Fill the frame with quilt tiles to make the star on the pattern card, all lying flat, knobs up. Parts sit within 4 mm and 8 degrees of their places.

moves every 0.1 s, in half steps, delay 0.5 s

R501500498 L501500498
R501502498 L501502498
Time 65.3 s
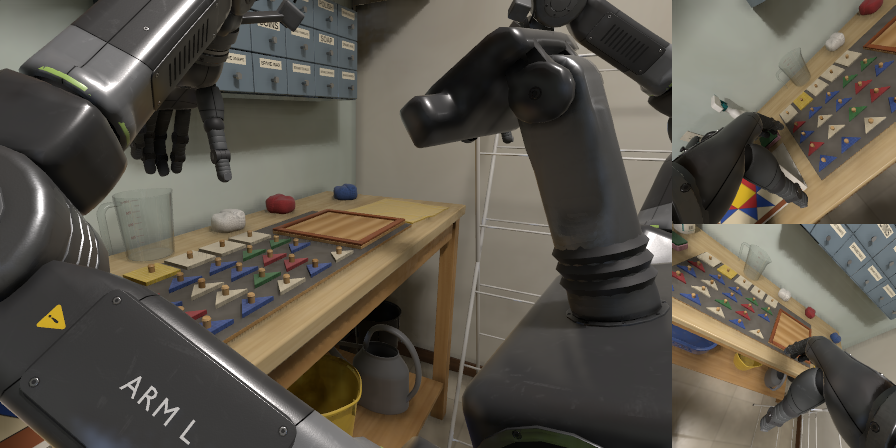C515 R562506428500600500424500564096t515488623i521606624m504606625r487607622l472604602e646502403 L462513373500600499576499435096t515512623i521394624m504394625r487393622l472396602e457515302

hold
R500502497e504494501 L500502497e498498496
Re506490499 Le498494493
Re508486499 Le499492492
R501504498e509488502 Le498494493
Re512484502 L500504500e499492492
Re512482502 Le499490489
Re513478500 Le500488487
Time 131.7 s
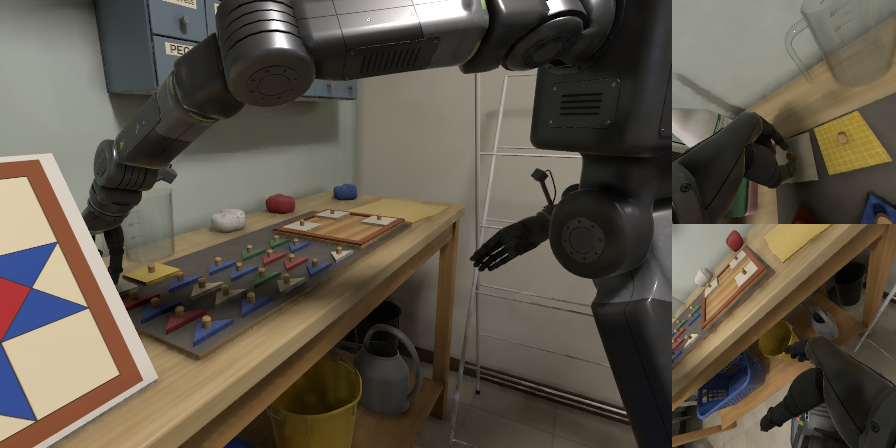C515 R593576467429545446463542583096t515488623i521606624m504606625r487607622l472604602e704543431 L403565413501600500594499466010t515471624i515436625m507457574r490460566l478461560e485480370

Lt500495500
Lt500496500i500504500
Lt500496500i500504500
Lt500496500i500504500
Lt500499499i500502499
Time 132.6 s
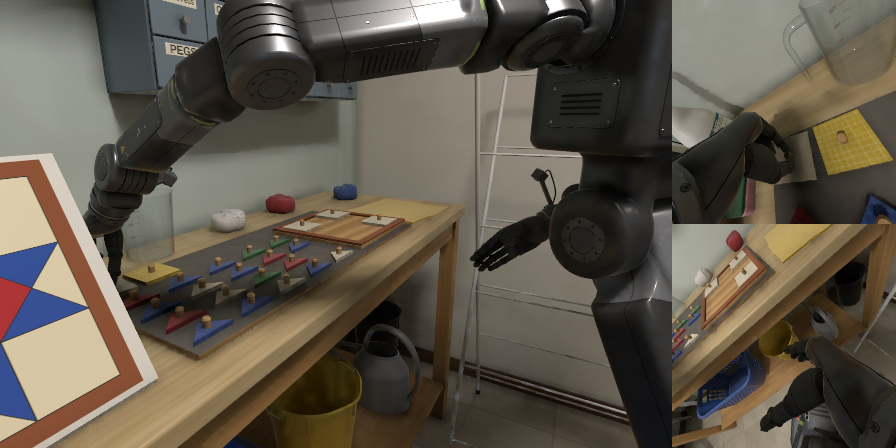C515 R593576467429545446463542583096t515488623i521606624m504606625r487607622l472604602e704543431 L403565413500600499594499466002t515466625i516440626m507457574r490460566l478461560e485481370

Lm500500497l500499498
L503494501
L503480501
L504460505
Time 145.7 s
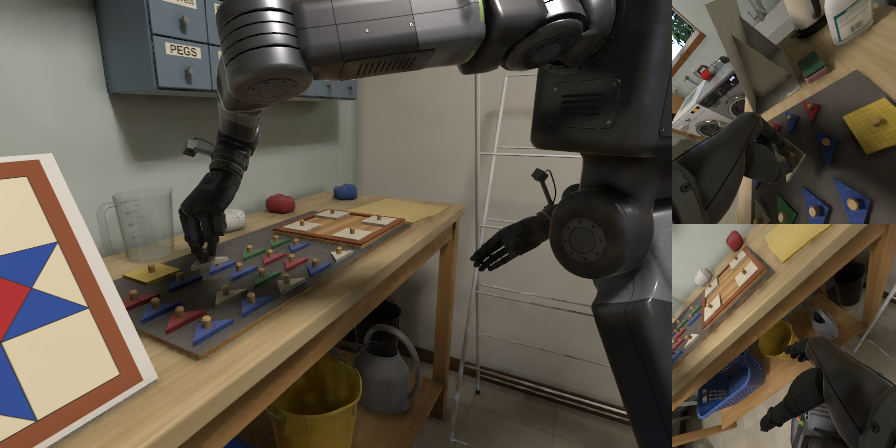C515 R593576467429545446463542583096t515488623i521606624m504606625r487607622l472604602e704543431 L448553421501600500548499588002t515466625i516443626m506456569r490459561l478460555e485480373

L553500626500592500500e499504543
L553500627500592500500
L553502626502592499500
L553502626502594499500
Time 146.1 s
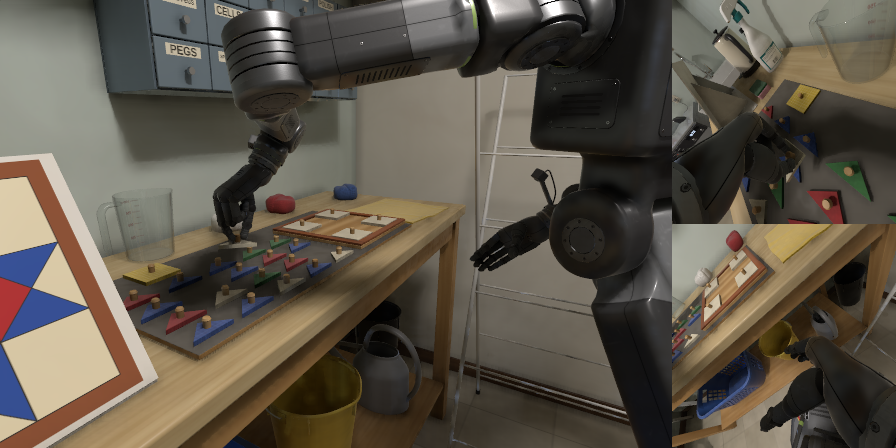C515 R593576467429545446463542583096t515488623i521606624m504606625r487607622l472604602e704543431 L458553446501600499591500542002t515466625i516443626m506456569r490459561l478460555e484484381

L552500624502594499500
L551502622502592499500e507504553
L551502622502592499500e509502560
L551502620502592499500e514502572
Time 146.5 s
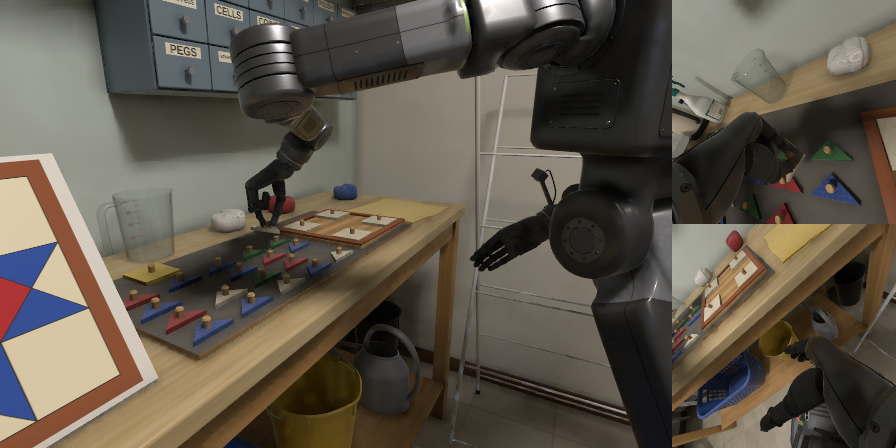C515 R593576468429545446463542583096t515488623i521606624m504606625r487607622l472604602e704543431 L469553471500600498598499479002t515466625i516443626m506456569r490459561l478460555e484485390

L550504618502590499500e520498584
L545502609504580499500e526498588
L537504595504570499500
L523518564502548499500
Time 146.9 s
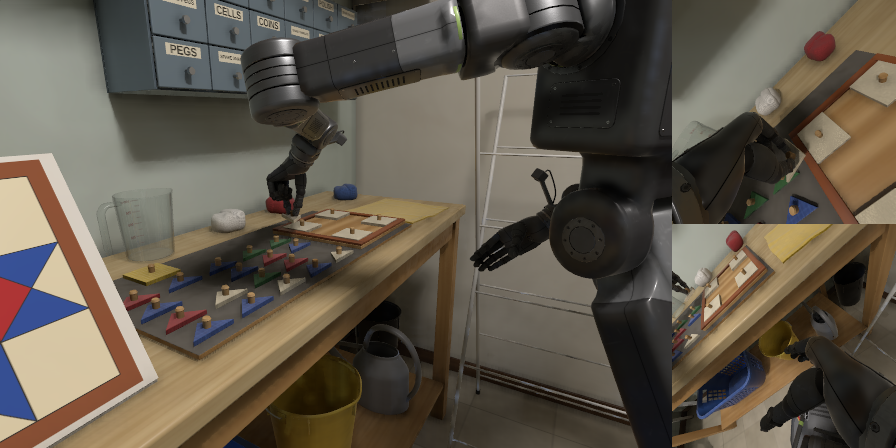C515 R593576468429545446463542583096t515488623i521606624m504606625r487607622l472604602e704542431 L479553496500600498564499423002t515466625i516443626m506456569r490459561l478460555e486487401

L513530536502526499500
L504534511502510499500
L501526502
hold
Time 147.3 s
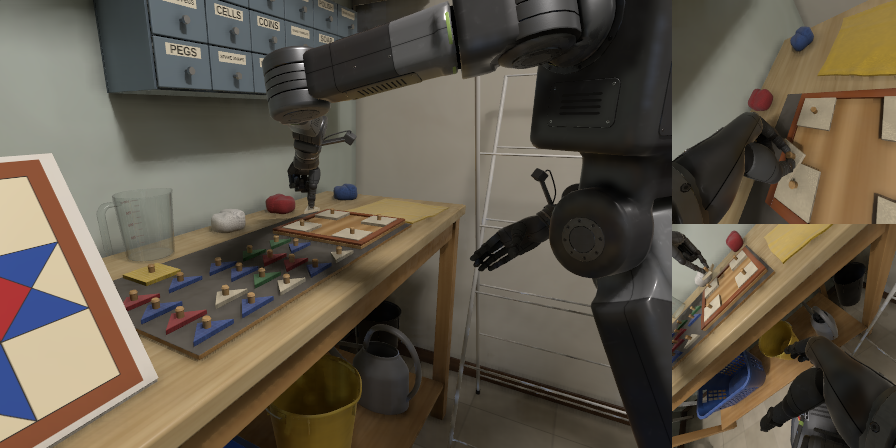C515 R593576468429545446463542583096t515488623i521606624m504606625r487607622l472604602e704543431 L488554518499600499511499401002t515466625i516443626m506456569r490459561l478460555e491487419

hold
L500502500
hold
hold
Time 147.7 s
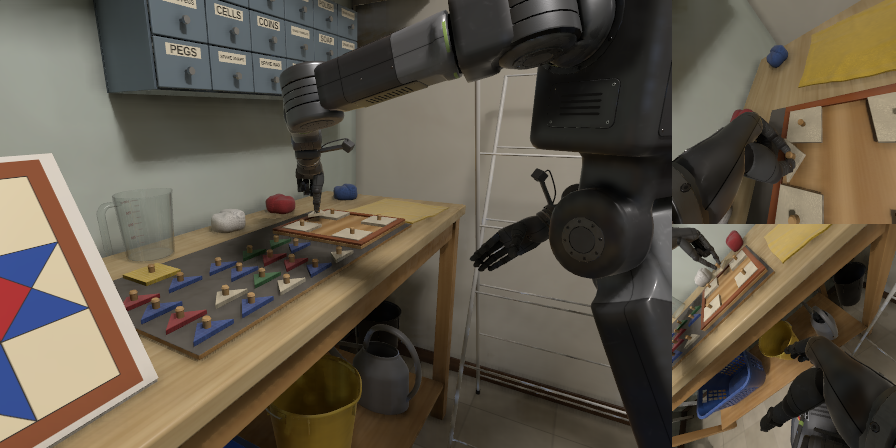C515 R593576468429545446463542583096t515488623i521606624m504606625r487607622l472604602e704543431 L490559523499600500499500400002t515466625i516443626m506456569r490459561l478460555e495491424

Lt502495498m500500499
hold
hold
L499500498
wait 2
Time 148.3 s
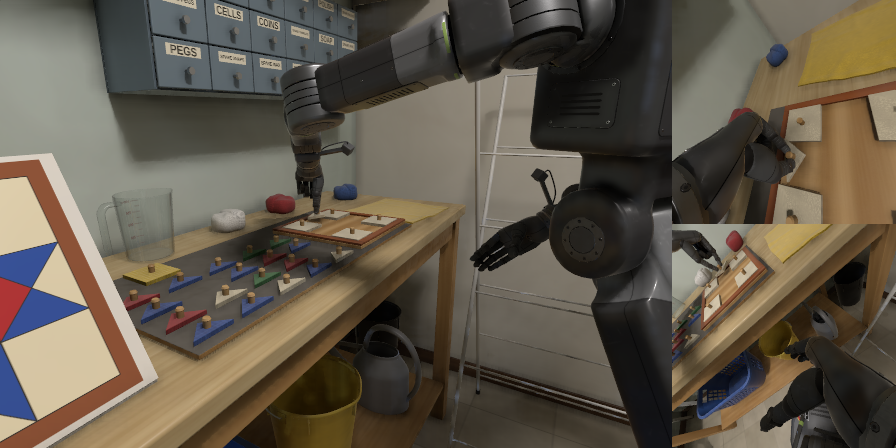C515 R593576468429545446463542583096t515488623i521606624m504606625r487607622l472604602e704543431 L490560523499600500499500400002t515466625i516443626m506456569r490459561l478460555e495491424

L502502499t500496499
hold
L499502498500502500500
L497504497500504500500
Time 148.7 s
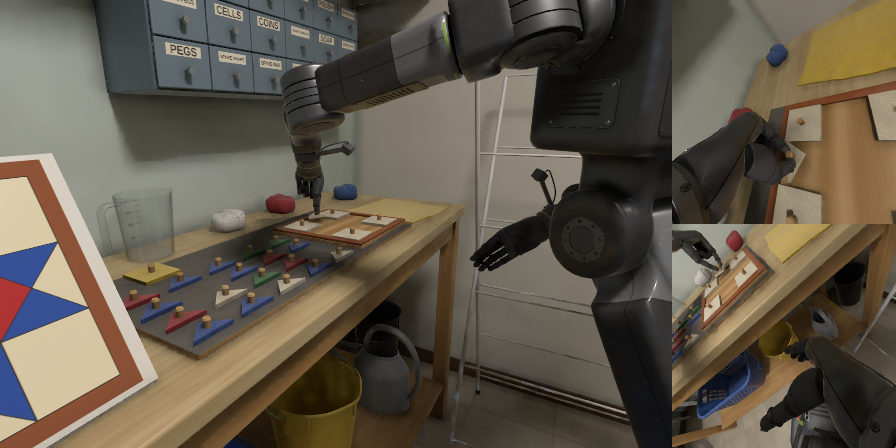C515 R593576468429545446463542583096t515488623i521606624m504606625r487607622l472604602e704543431 L490560522499600500499500400001t517466624i516443626m506456568r490459561l478460555e495491424

L495506498500506500500
L496510500
L498512501
L500512500500504500500
L498510501500510500500
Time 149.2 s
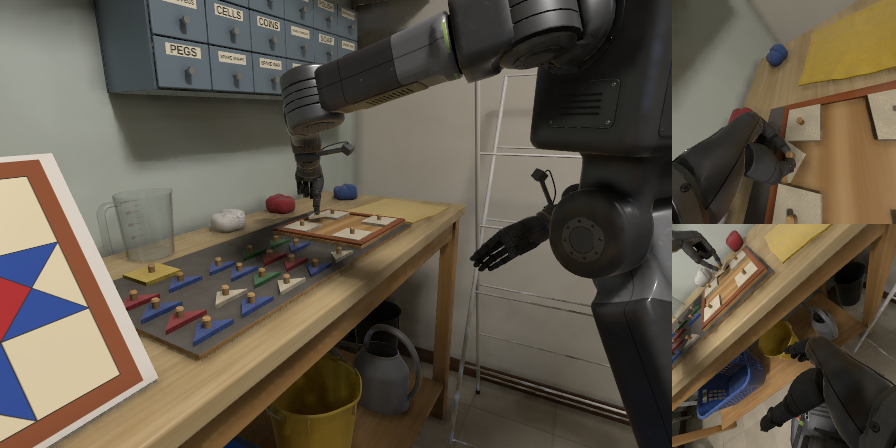C515 R593576468429545446463542583096t515488623i521606624m504606625r487607622l472604602e704543431 L490560522499600500498500400001t516466624i516443626m506456568r490459561l478460555e495492424

L494506502500520500500
L489504504500526500500
L487502505500530500500
L489502504500528500500
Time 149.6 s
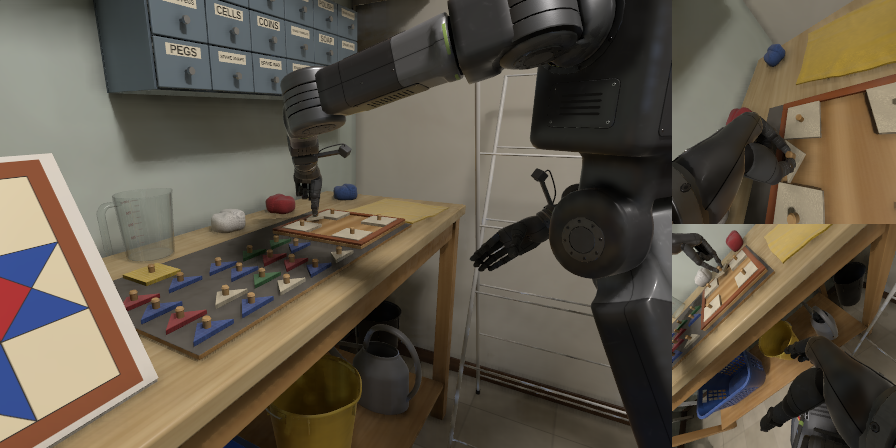C515 R593576468429545446463542583096t515488623i521606624m504606625r487607622l472604602e704543431 L489562522499600500496500400001t516466624i516443626m506456568r490459561l478460555e495493424

L492502503500520500500
L498504501500512500500t500498500i500503499
Lt500499500i500501500
L500502500t500501500i500499500
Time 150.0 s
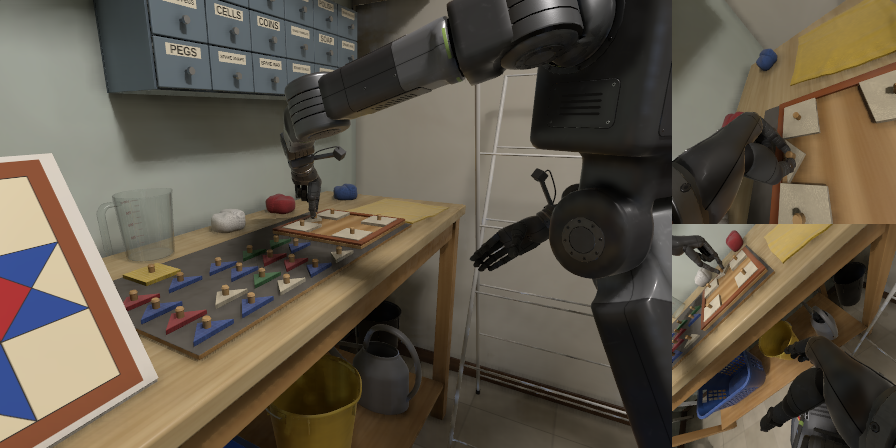C515 R593576468429545446463542583096t515488623i521606624m504606625r487607622l472604602e704543431 L487563523499600500481500402001t516466624i516443626m506456568r490459561l478460555e498495428

Lt500501500i500498500
Lt500502500i500498500
Lt500503500i500497500
Lt500505500i499493500m500500502r500500502l500500501
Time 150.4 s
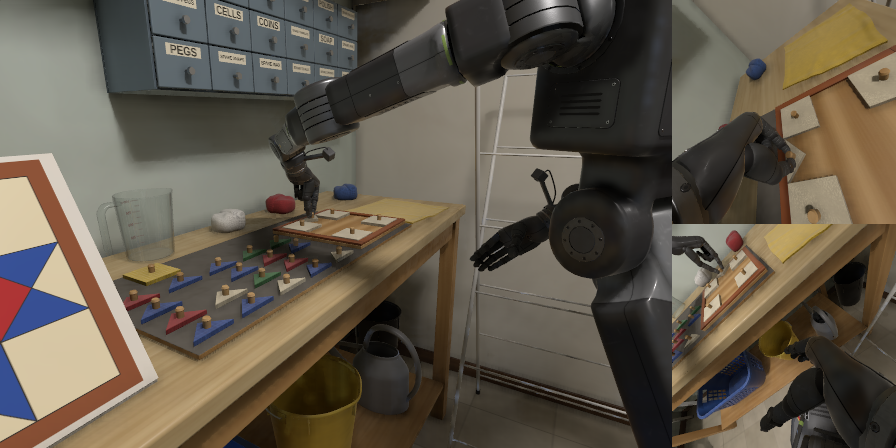C515 R593576468429545446463542583096t515488623i521606624m504606625r487607622l472604602e704543431 L486563523500600500469500405002t516467624i516443626m506456568r490459561l478460555e501496431

Lt499503500m500501503l500500502
Lt499501500i499496500m500500505r500501503
Lm500500502r500500502l500500502
Li500500499m500500502r500500502
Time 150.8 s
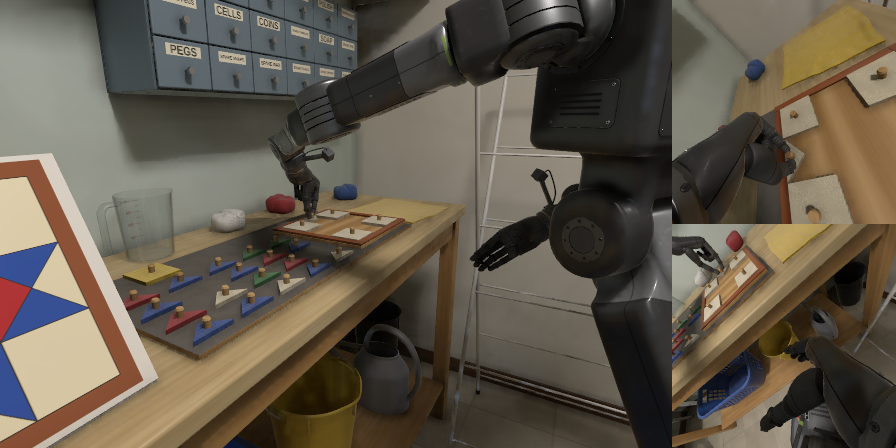C515 R593576468429545446463542583096t515488623i521606624m504606625r487607622l472604602e704543431 L485563523500600500469500405005t516468624i516441626m506456568r490459561l478460555e501496431

Lm500500502r500500502
L501500497l500501501
Ll501501502
L500498500
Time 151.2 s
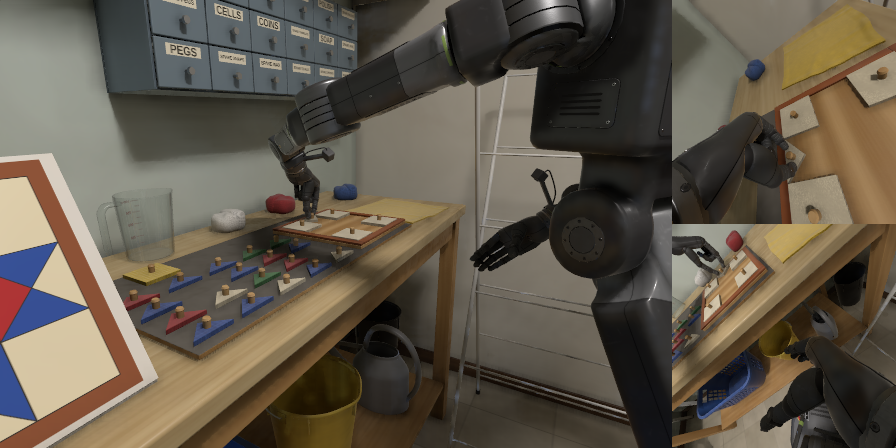C515 R593576468429545446463542583096t515488623i521606624m504606625r487607622l472604602e704543431 L485563523500600500469500405011t515472624i515434626m506457572r490460564l478460557e501496431

L500496500
hold
hold
L500500500
hold
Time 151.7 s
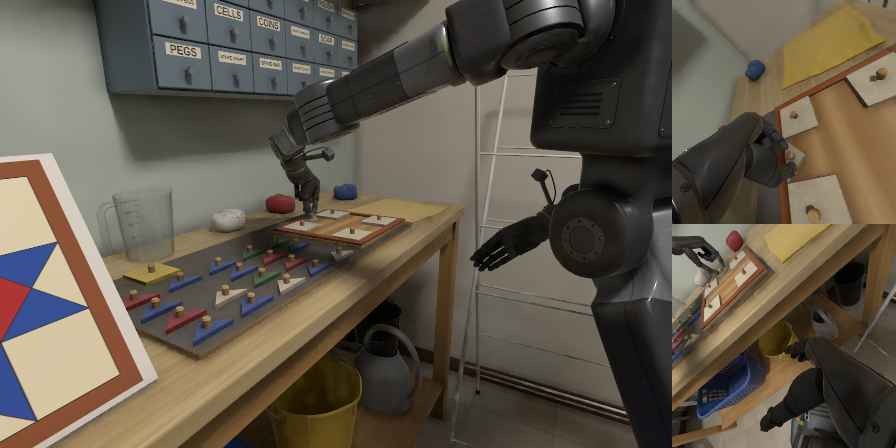C515 R593576468429545446463542583096t515488623i521606624m504606625r487607622l472604602e704543431 L486563523500600500469500405011t515472624i515435625m506457574r490460566l479461559e500496431

hold
L502492499
L499482498
L500468494
L500462483500504500500
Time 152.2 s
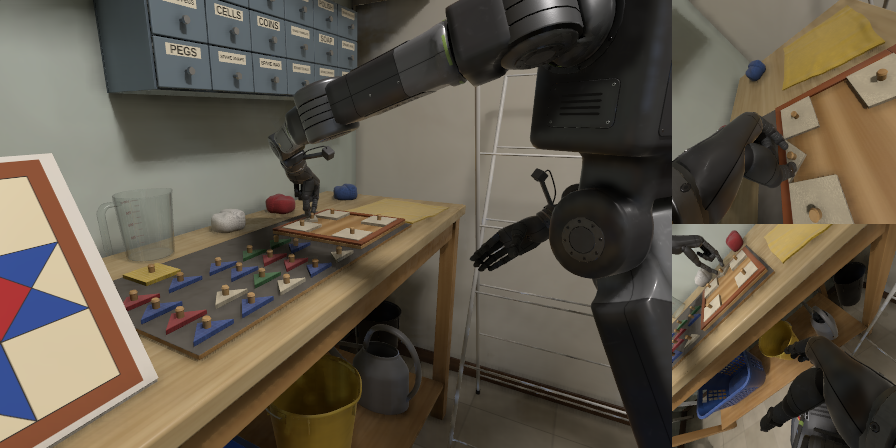C515 R593576468429545446463542583096t515488623i521606624m504606625r487607622l472604602e704543431 L485562523500600500469500405011t515472624i515435625m506457574r490460566l479461560e500496431

L499470456500510500500e464478449
L495486423500516500500
L495500393500522500500
L499504375500526500500
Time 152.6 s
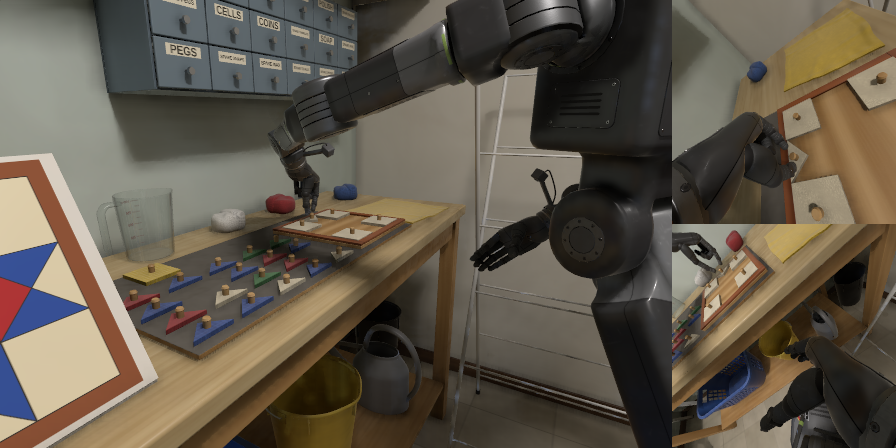C515 R593576468429545446463542583096t515488623i521606624m504606625r487607622l472604602e704543431 L485558523500600500469500405011t515472624i515435625m506457574r490460566l479461560e499494430

L497504365500528500500
L496502363499528498500
L496502363499528498500e482474387
L497500365499528498500e488466398
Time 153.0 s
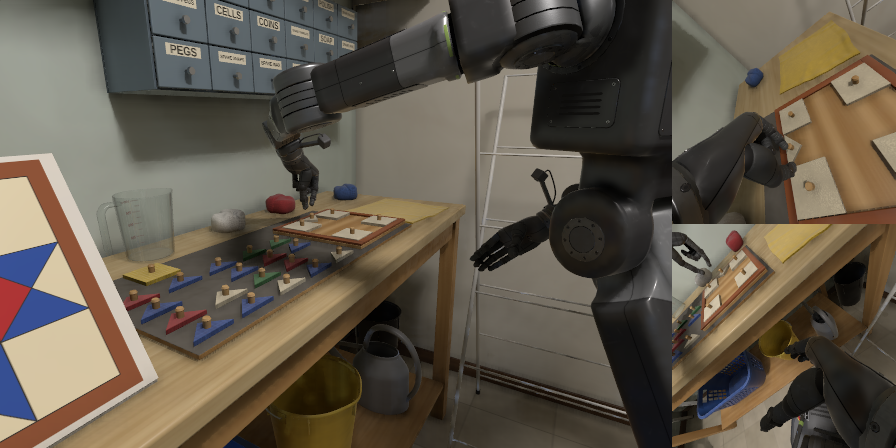C515 R593576468429544446463542583096t515488623i521606624m504606625r487607622l472604602e704543431 L485554509499600500459500409011t515472624i515435625m506457574r490460566l479461560e491491415

L496500361497530499500
L494500362497530499500
L494502362499530498500
L495502363499528498500
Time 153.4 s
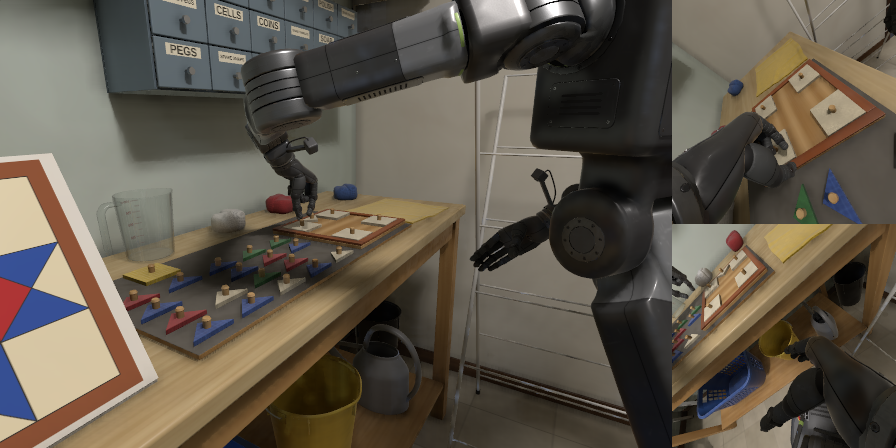C515 R593576467429545446463542583096t515488623i521606624m504606625r487607622l472604602e704543431 L484555481499600501442500418011t515472624i515435625m506457574r490460566l479461560e485489391

L496502363499528498500
L497502365499528498500
L496502378499526498500
L496504397498522501500
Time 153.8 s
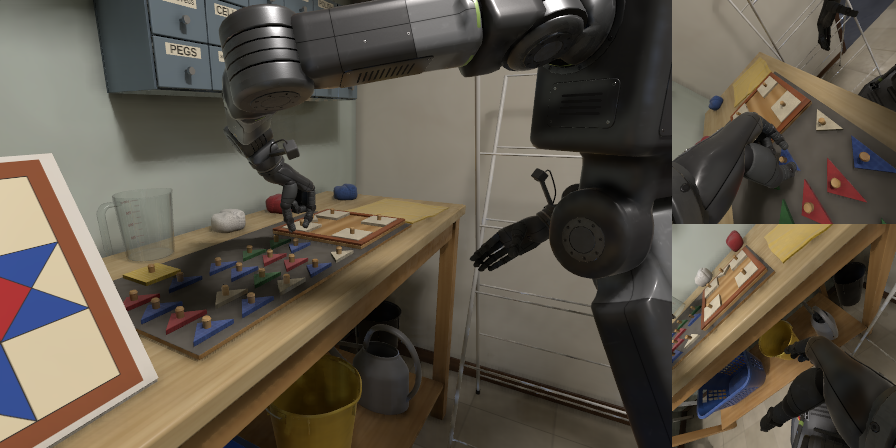C515 R593576467429545446463542583096t515488623i521606624m504606625r487607622l472604602e704543431 L483554453499600501427499432011t515472624i515435625m506457574r490460566l479461560e485480371

L497516433498514501500
L498526467497508499500
L498528488
L499520498
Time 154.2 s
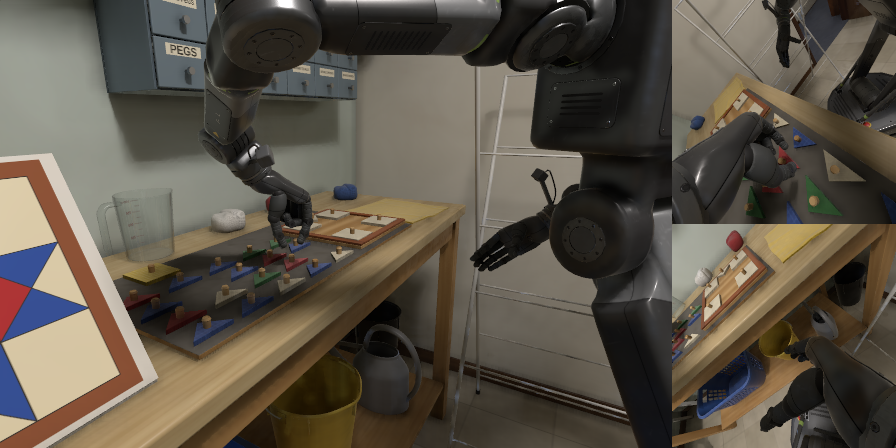C515 R593576467429545446463542583096t515488623i521606624m504606625r487607622l472604602e704543431 L482554426499600501415500447011t515472624i515435625m506457574r490460566l479461560e489469356

L501510502
L501504502
hold
hold
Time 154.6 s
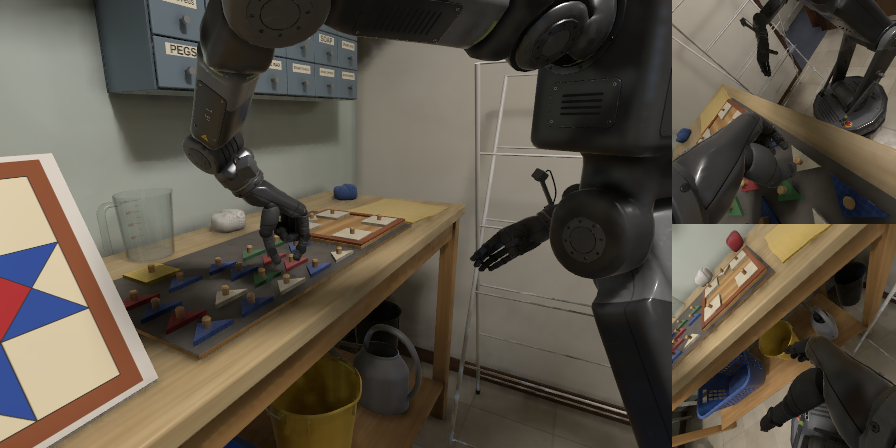C515 R593576467429545446463542583096t515488623i521606624m504606625r487607622l472604602e704543431 L481558416500600500412500453011t515472624i515435625m506457574r490460566l479461560e490467354

hold
hold
hold
L501500504
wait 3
L501512504
L500522504
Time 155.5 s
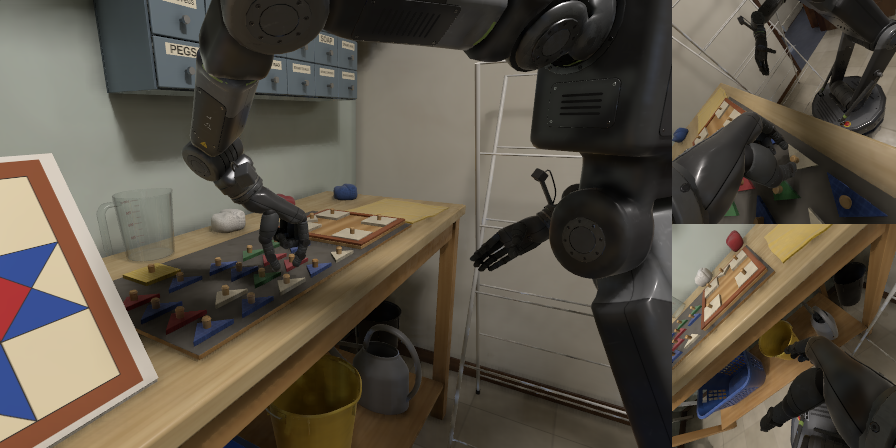C515 R593576467429545446463542583096t515488623i521606624m504606625r487607622l472604602e704543431 L481559416500600500412500453011t515472624i515435625m506457574r490460566l479461560e490468355

L499528503
L500524500
L500518500
L501512502
hold
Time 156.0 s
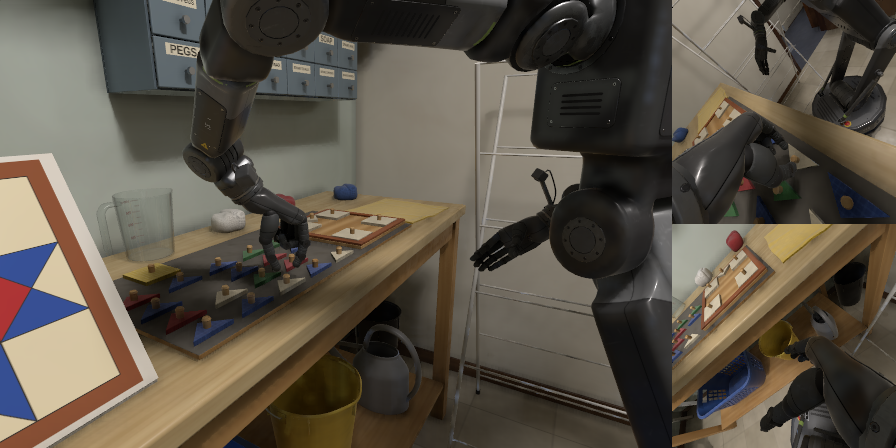C515 R593576467429545446463542583096t515488623i521606624m504606625r487607622l472604602e704543431 L481561417500600500412500453011t515472624i515435625m506457574r490460566l479461560e489469355

hold
Lt500497500i500501500
Lt500495500i500503500
Lt500495500
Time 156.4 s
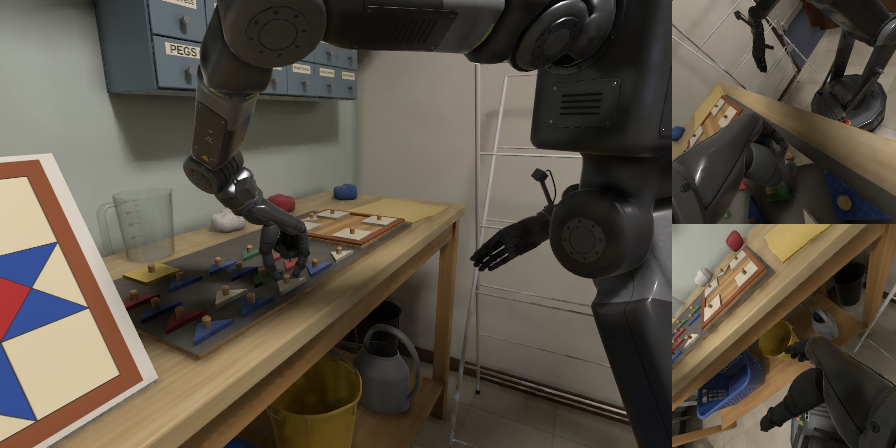C515 R593576467429545446463542583096t515488623i521606624m504606625r487607622l472604602e704543431 L481565417500600500412500453011t515472624i515435625m506457574r490460566l479461560e489471357

Lt500495500i500504500
Lt500495500i500504500
Lt500495500i500504500
Lt500499500i500501500
Lt500496498i501504499m500500498r500500499l500500499
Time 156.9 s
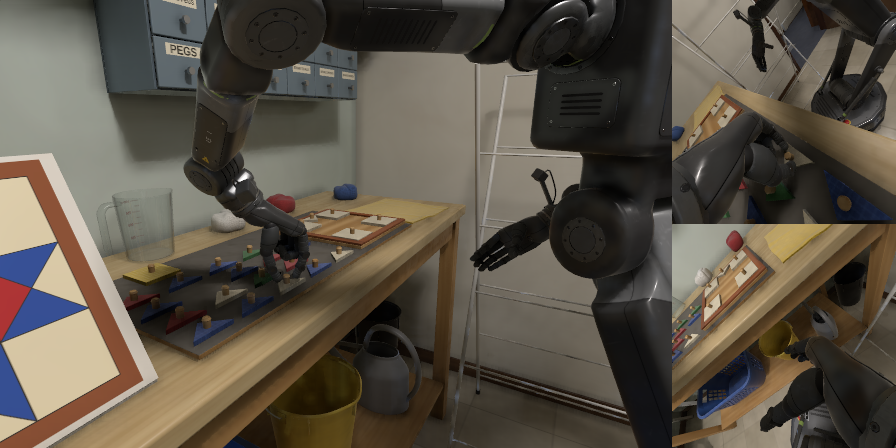C515 R593576467429545446463542583096t515488623i521606624m504606625r487607622l472604602e704543431 L481565417500600500412500453007t515468625i516436625m506457574r490460566l479461560e489471357

L501502502m500500497r500500497l500500497
Lt500494499i501505499m500500497
Lt500495499m500500497r500500497l500500497
Lm500500497
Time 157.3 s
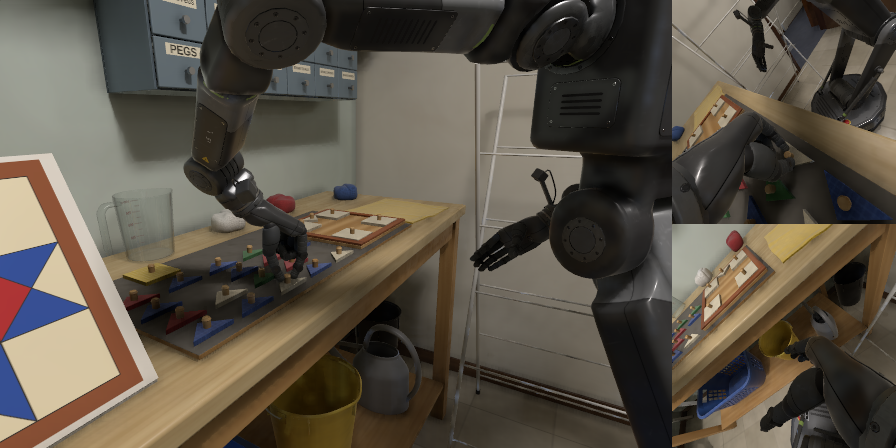C515 R593576467429545446463542583096t515488623i521606624m504606625r487607622l472604602e704543431 L481565417499600500412500453002t515464625i515439626m506457574r490460566l479461560e489471357

Lr499499498l500499498
hold
L503494501
L503480501
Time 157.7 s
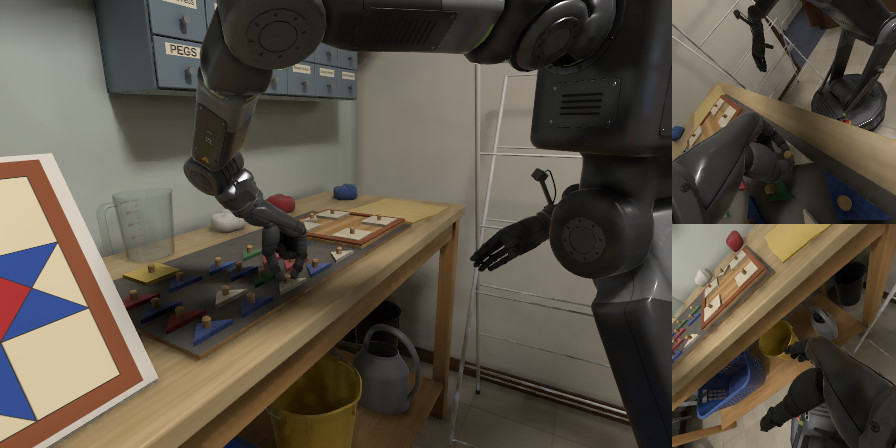C515 R593576467429545446463542583096t515488623i521606624m504606625r487607622l472604602e704543431 L481565417500600500412500453001t515464625i516440626m507457571r491460563l479461557e489471357

L502460506
L502442512500496500500
L510444533500488500500
L522466565500476500500
L532490599500466500500
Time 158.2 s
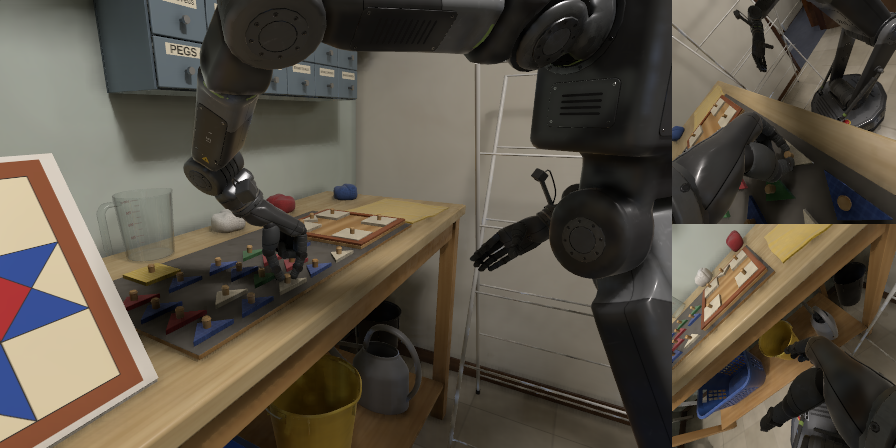C515 R593576467429545446463542583096t515488623i521606624m504606625r487607622l472604602e704543431 L481564417500600500412500453001t515464625i516440626m507457569r490459561l478460555e489470356

L539502624500456500500
L545504639500450500500
L548502642502446499500t502495499
L549502644503446501500e485550569
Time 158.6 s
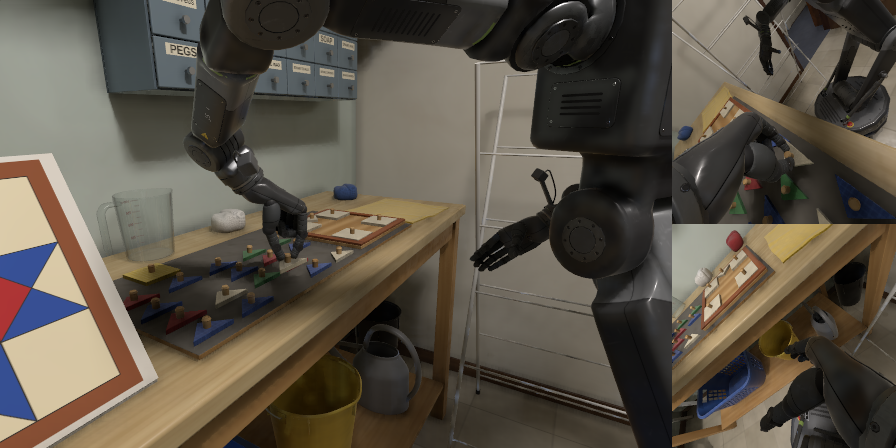C515 R593576467429545446463542583096t515488623i521606624m504606625r487607622l472604602e704543431 L482554421499600500415499448001t515464625i516440626m507457569r490459561l478460555e490467354

L548502647503446501500e486546584
L551500650501448502500
L554498646501448502500
L553498645501446502500
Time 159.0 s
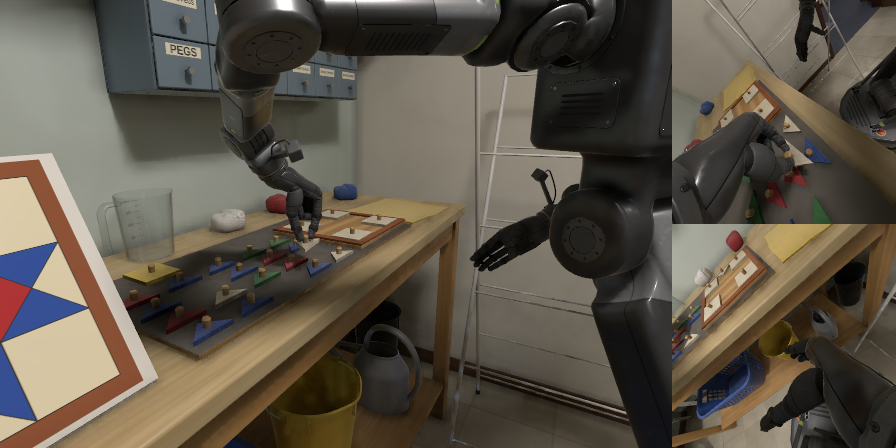C515 R593576467429545446463542583096t515488623i521606624m504606625r487607622l472604602e704543431 L490554446500600499435499424001t515464625i516440626m507457569r490459561l478460555e487476363

L549498644503446501500
L546498643501446502500
L549500644501446502500
L547504634501450502500
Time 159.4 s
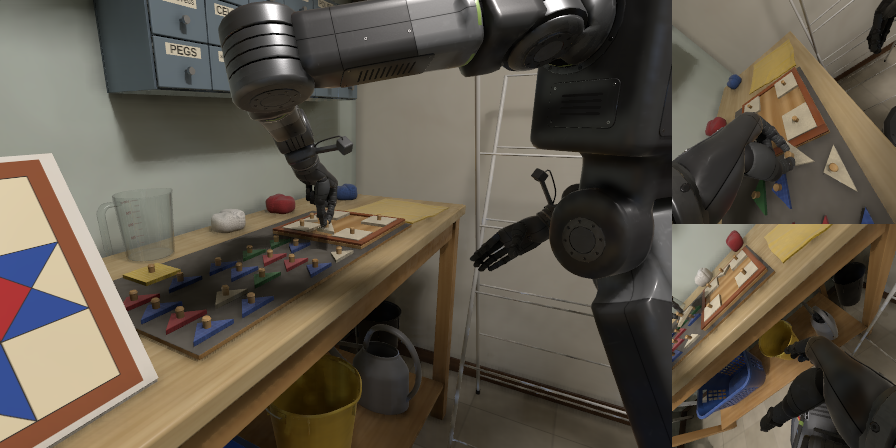C515 R593576467429545446463542583096t515488623i521606624m504606625r487607622l472604602e704543431 L500554476500600499467499406001t516464625i516440626m507457569r490459561l478460555e485486383

L540506620501454504500
L527514590501464504500
L516528556501478502500
L506536528501490502500
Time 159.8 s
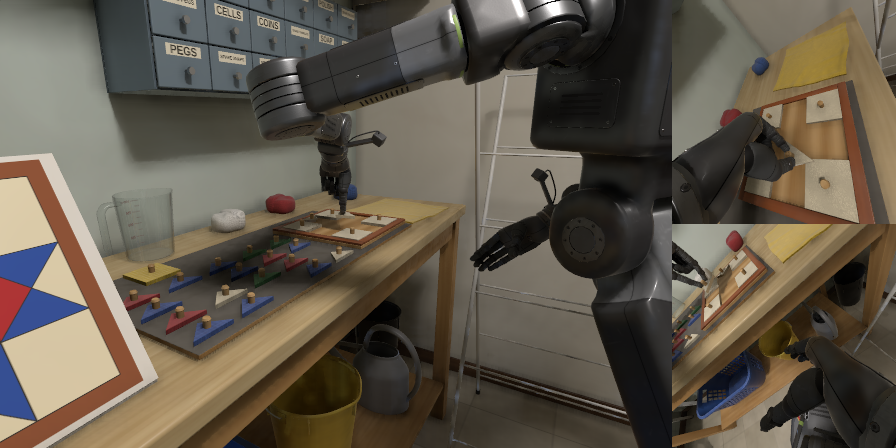C515 R593576467429545446463542583096t515488623i521606624m504606625r487607622l472604602e704543431 L510553505501600499504499400001t516464625i516440626m507457569r490459561l478460555e490496410

L499532509
L498520501
L497510499
hold
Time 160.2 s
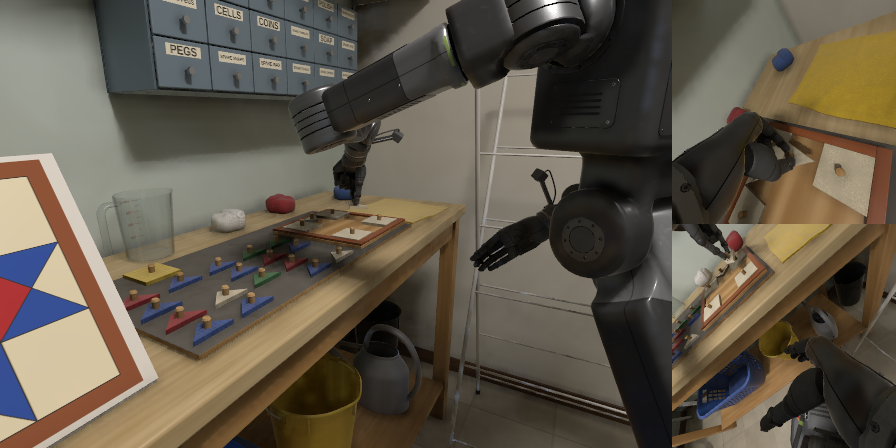C515 R593576468429545446463542583096t515488623i521606624m504606625r487607622l472604602e704543431 L518554527500600499532499405001t516464625i516440626m507457569r490459561l478460555e502501430

hold
hold
hold
hold
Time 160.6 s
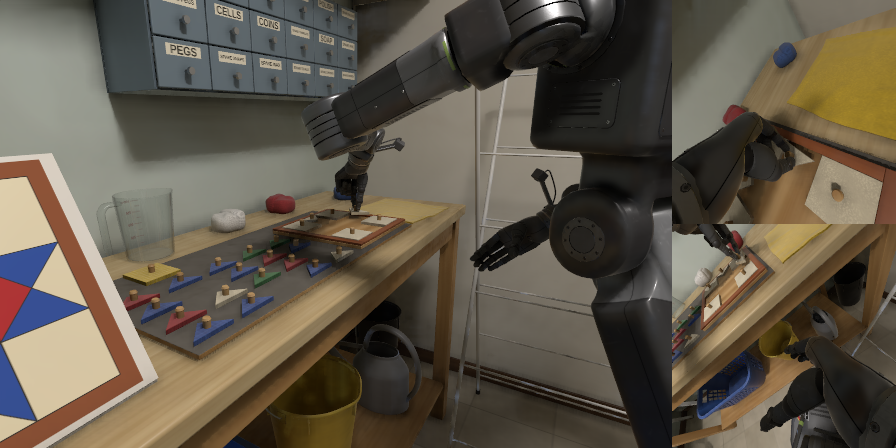C515 R593576468429545446463542583096t515488623i521606624m504606625r487607622l472604602e704543431 L518559529500600500534500406001t516464625i516440626m507457569r490459561l478460555e504503431

L499502498t499495498i500505498
hold
L499502498
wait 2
L507502502500480500500
L514502503500464500500e518504521
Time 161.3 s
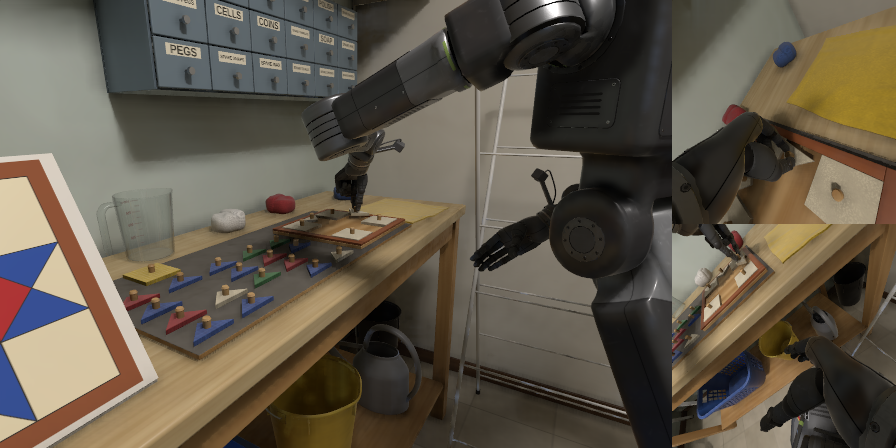C515 R593576468429545446463542583096t515488623i521606624m504606625r487607622l472604602e704543431 L518560529500600500534500406001t516464625i516440625m507457569r490459561l478460555e503503431

L514504503500472500500
L506504500
L501510497
L499512498
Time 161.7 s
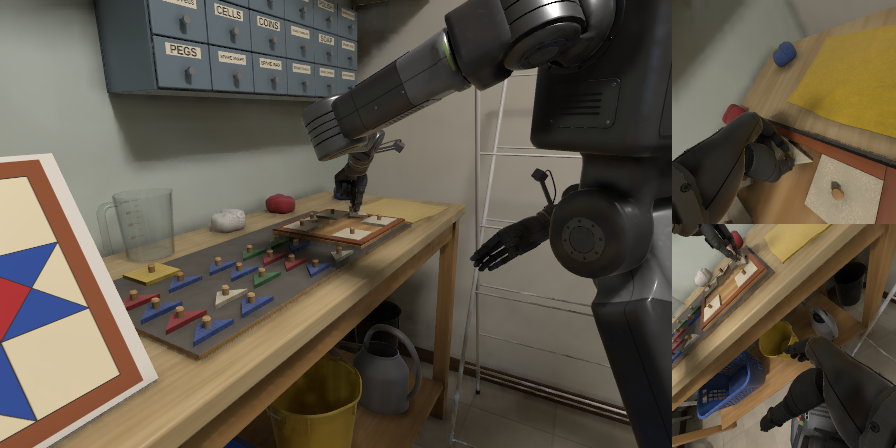C515 R593576468429545446463542583096t515488623i521606624m504606625r487607622l472604602e704543431 L517560529500600500535500406000t515464624i516440625m507457569r490459561l478460555e504503431

L500512500t502495499
L503510501
L503508503
L504508505
